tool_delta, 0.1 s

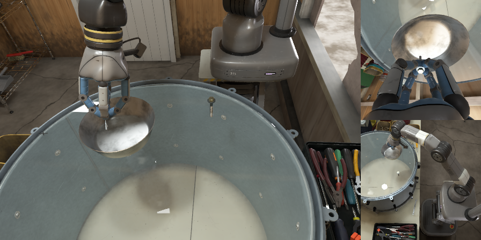R -168 328 343, -20 94 -28, 19 -24 -95, 1, tips 0 -8 121, 6 0 120, 0 7 120, -8 0 120. Camera 751, -6 72 69, 100 8 0

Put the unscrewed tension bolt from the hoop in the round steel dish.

R500499502500500500499t500503498i494499497m501495497r508499496
